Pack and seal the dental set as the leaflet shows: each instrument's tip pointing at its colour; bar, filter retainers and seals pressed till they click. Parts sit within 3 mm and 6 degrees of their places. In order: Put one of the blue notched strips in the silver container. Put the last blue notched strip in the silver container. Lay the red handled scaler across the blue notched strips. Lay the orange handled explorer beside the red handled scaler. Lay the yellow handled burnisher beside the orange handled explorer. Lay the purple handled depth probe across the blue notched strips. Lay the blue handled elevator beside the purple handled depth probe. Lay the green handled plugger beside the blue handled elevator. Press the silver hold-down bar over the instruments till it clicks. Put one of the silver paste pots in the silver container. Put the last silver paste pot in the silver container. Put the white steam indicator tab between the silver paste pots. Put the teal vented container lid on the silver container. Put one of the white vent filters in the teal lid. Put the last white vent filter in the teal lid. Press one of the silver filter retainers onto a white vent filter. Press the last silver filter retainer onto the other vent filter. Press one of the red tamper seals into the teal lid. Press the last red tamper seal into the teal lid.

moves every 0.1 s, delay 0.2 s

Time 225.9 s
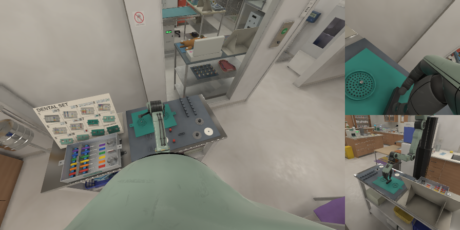C555 R467690386500600499468501595009t519536648i521576650m508552589r486548580e497658279

R500502499t500489500i498511500
R500501499t500488500i499512500
R500502500t500488500i499511500
Rt500489500i500511500
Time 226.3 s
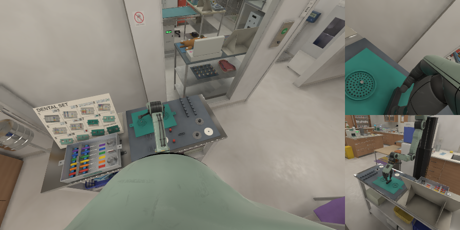C555 R467691386500600500467500595022t519528648i520585650m508552589r486548580e497658278

R500502500t500489500i500511500
Rt500489500i500511500
R500502500t500488500i500511500
R500502500t500488500i500511500
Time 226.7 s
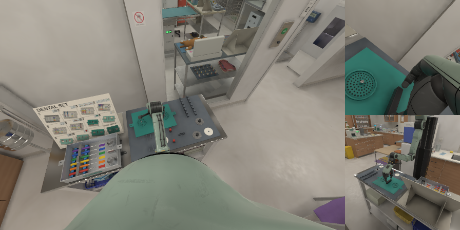C555 R467691386500600500468500595042t519514648i519599650m508552589r486548580e497658278

hold
R500502500
R500508500
R500513499
